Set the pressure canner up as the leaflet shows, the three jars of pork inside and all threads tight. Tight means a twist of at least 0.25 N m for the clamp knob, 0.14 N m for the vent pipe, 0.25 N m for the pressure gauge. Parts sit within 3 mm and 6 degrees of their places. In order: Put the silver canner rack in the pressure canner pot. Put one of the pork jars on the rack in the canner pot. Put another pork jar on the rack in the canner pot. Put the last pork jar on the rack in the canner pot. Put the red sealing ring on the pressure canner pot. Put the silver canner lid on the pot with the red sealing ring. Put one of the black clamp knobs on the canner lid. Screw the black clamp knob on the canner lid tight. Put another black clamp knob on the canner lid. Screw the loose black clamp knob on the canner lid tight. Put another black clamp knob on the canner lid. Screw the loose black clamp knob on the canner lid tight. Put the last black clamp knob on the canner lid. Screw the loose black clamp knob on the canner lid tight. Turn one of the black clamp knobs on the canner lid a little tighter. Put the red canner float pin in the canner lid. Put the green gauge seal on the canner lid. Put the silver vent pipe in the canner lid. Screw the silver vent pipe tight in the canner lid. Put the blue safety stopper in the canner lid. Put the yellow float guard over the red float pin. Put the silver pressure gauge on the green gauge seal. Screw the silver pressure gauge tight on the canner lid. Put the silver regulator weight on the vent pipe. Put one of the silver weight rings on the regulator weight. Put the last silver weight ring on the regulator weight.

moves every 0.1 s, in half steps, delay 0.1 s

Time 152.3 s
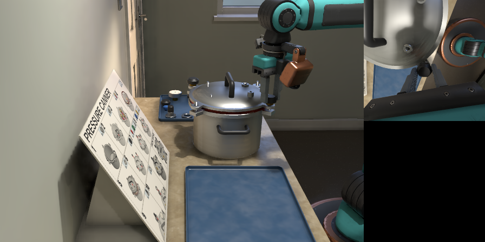C524 R563601513500600500594500534036

R502498500500660502500
R502498502500662502500
R502498502500660502500
R503498501501660502500
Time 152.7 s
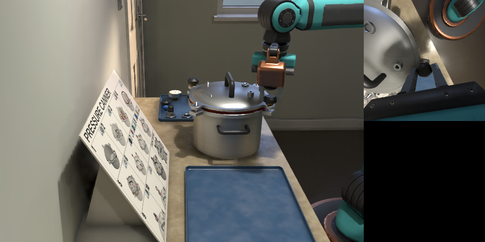C524 R563601513500600500589500454036

R503496501501660502500
R503496500501660501500
R503498499502660501500
R504498501499658502500
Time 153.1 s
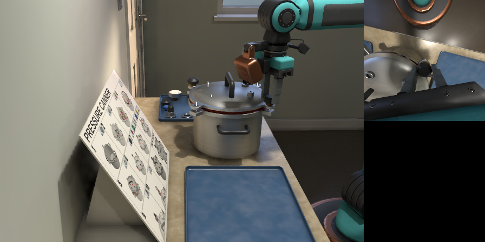C524 R563601513500600500526500404036

R504498501500658502500
R504496500500658500500
R504496499500660500500
R503496501500660500500
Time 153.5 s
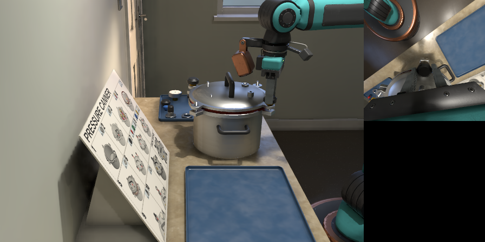C524 R563601513499600500448500415036

R503496500500660500500
R503496500500658500500
R503496499500658500500
R502496499500658500500
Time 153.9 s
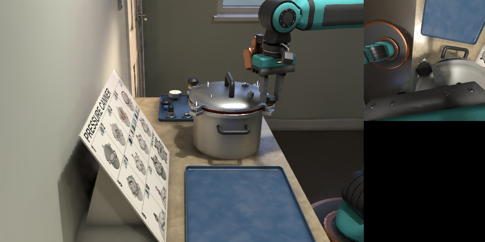C524 R563601513500600500402500481036

R502496498500660500500
R504496500498660500500
R504496499498652501500
R502496499498614501500
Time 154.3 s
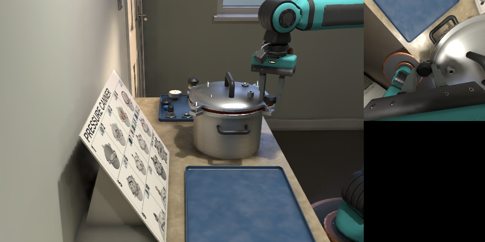C524 R563601513500600501419500559036

hold
R503496500
hold
hold
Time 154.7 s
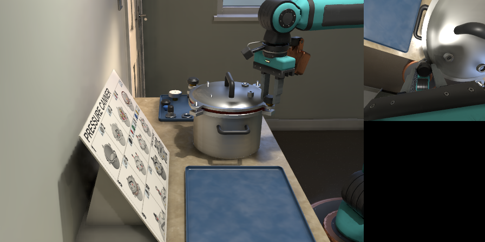C524 R563601513500600500447500585036

hold
R503496499500502500514
R503496499500502500511
hold
hold
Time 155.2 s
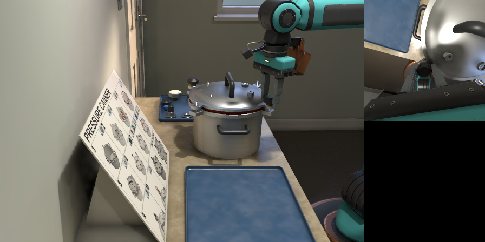C524 R563601513500600500449500586039

hold
hold
R502498501500492500500
R502498501500454500500
R502498501500410500500
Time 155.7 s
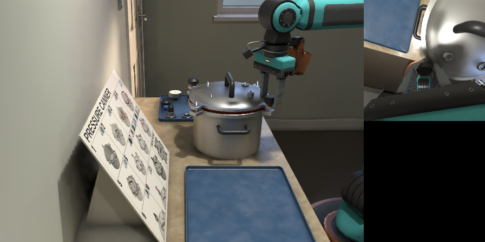C524 R563601513500600500445500583047

R500498500500374500500
R500498500500356500500
R502498499500348500500
R502498499500346500500
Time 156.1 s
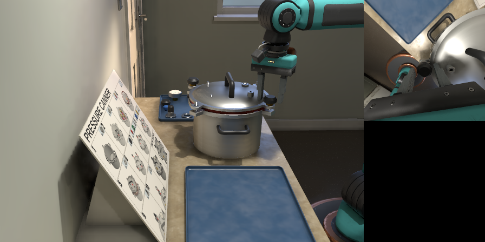C524 R563601513500600500405500531047

R502498499500344500500
R502498500500344502500
R502498500500344502500
R504498501500344500500
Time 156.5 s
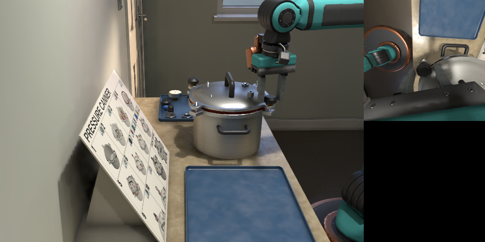C524 R563601513500600500412500452047

R504498502500344500500
R502498501500344500500
R501498502500344500500
R503498501500344500500
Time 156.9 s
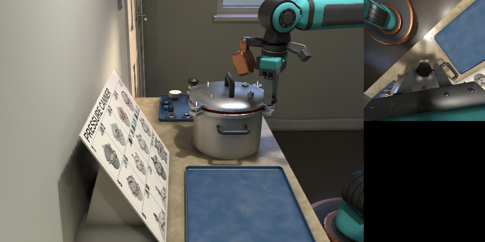C524 R563601513500600500474500404047

R502498501500346500500
R502498502500346500500
R502498500500346500500
R502498501500344500500
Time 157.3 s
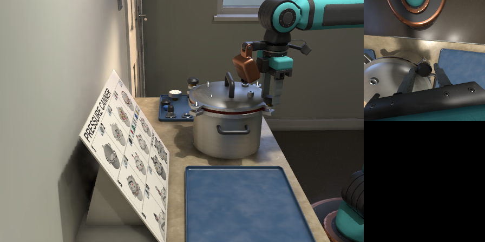C524 R563601513500600500551501414047

R502498501500344500500
R501498501500344500500
R503498500500344500500
R502498499500344500500
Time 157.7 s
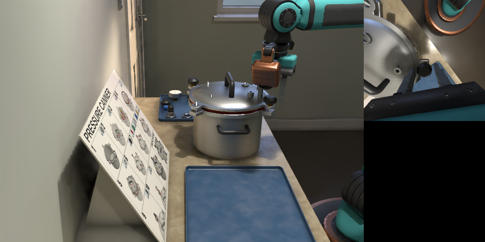C524 R563601513499600500597501477047

R502498500500344500500
R502498500500344500500
R502498500500344498500
R502498501501352498500
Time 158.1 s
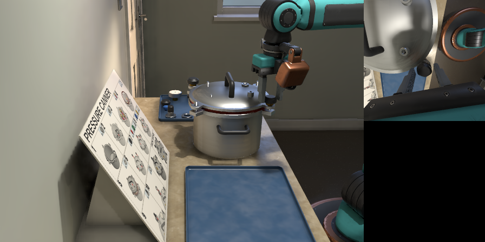C524 R563601513499600500584501555047

R502498501501390498500
R501498501500434500500
hold
hold
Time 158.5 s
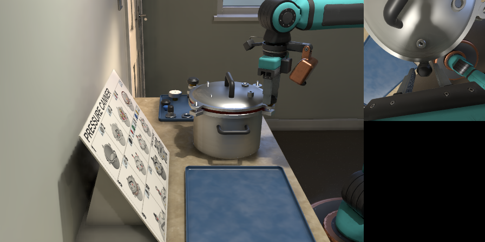C524 R563601513500600500550500587047

hold
hold
R502498499500500500460
R502498499500500500460
R502498499500500500460
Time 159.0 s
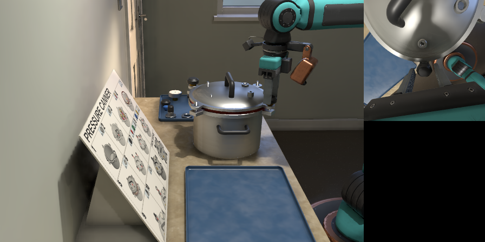C524 R563601513500600500548500587036

R503498501500500500490
R503498501500506500490
R503498501500544500490
R503498501500590500500
R503498501500628500500
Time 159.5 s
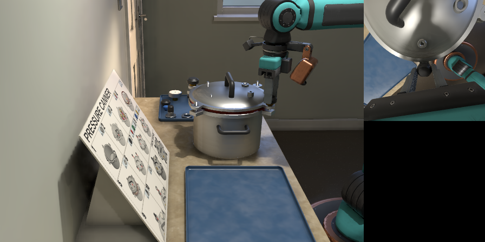C524 R563601513500600500556500583036

R503498500500648500500
R503498500500654500500
R504498500500656500500
R504498501500658500500
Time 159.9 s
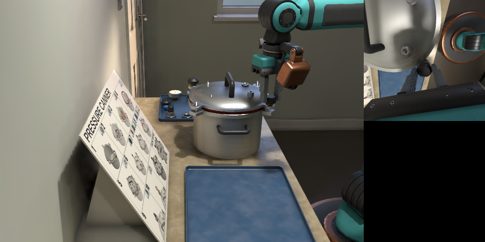C524 R563601513500600500597500523036

R502498500500658500500
R502496500500658500500
R502496501500658500500
R503496501500658500500
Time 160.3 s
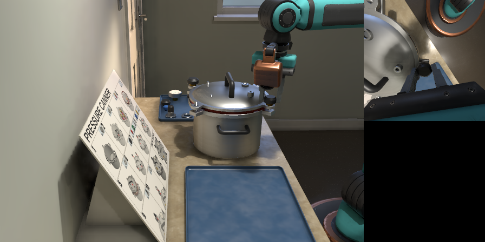C524 R563601513500600500584500445036

R501496502500658500500
R502496501499658502500
R502496501499660502500
R502496501499660502500
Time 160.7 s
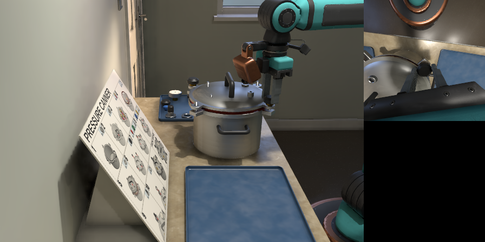C524 R563601513500600500517500402036

R502496500500660502500
R502496500500658500500
R502496499500654500500
R503496501500636500500
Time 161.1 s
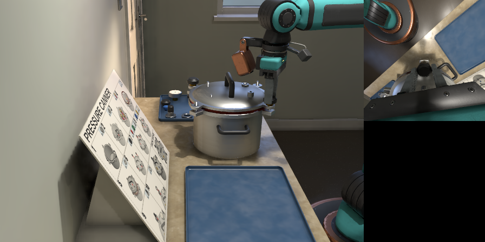C524 R563601513500600500439500420036

R503496500500614500500
R502496501499596502500
R502498501499586502500
R502496501499584502500
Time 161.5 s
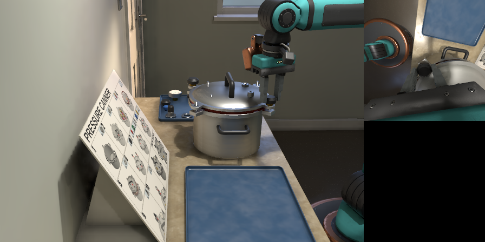C524 R563601513500600500405500469036

R502496501499578502500
R502496500500560502500
hold
hold
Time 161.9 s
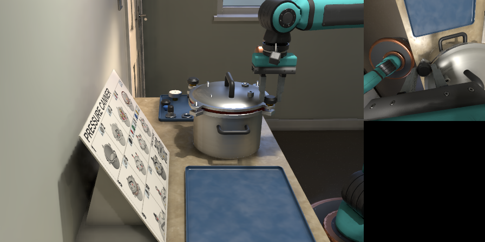C524 R563601513499600500400499505036

hold
R502498500500506500500
hold
hold
R502498500500504500514
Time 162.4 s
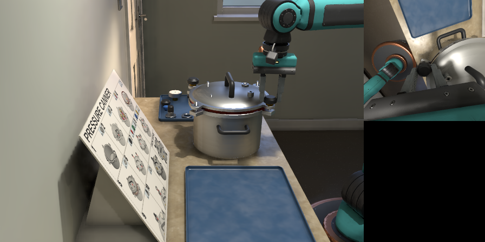C524 R563601513499600500400499509036

R502498500500504500511
hold
hold
hold
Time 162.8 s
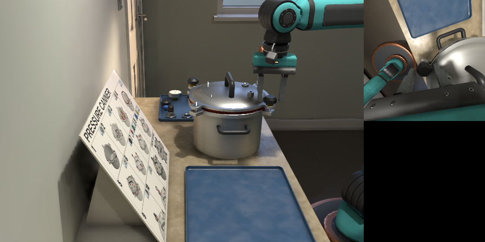C524 R563601513500600500401500510047

hold
R502476502
R502452502500498500500
R499416508500488500500
